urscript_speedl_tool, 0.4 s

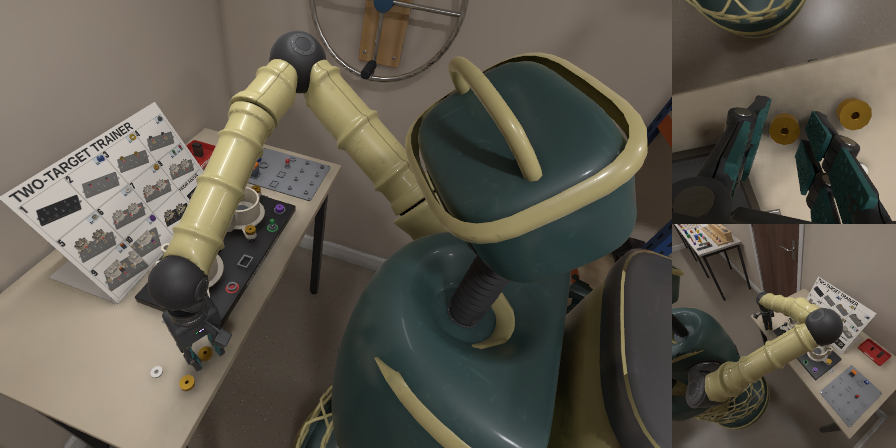R -202 708 328, 0 100 0, -75 0 -67, 36. Base. Camera 737, 7 70 71, 100 -9 0

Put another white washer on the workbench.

speedl(in_tool([-0.061, -0.039, -0.118, 0.00, 0.00, 0.24]), a=5)
rq_move(173)
set_base([0.000, 0.000, 0.000])
